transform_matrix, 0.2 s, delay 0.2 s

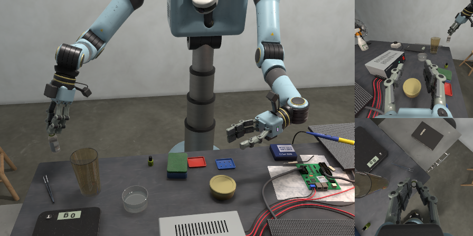R 511 -566 157, 35 -34 -88, -69 -73 1, 11. L 650 -24 170, 36 -92 -15, -93 -36 -9, 50. Camera 1334 -270 696, -84 9 -54, 11 99 0
right matrix: 0.641 -0.686 0.346 0.511 -0.598 -0.728 -0.336 -0.566 0.482 0.009 -0.876 0.157; gripper: 0.011
left matrix: -0.026 -0.931 0.365 0.650 -0.172 -0.355 -0.919 -0.024 0.985 -0.086 -0.151 0.170; gripper: 0.050

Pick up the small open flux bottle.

right matrix: 0.665 -0.663 0.345 0.516 -0.583 -0.749 -0.315 -0.553 0.467 0.008 -0.884 0.165; gripper: 0.000
left matrix: -0.026 -0.931 0.365 0.650 -0.172 -0.356 -0.919 -0.024 0.985 -0.086 -0.151 0.170
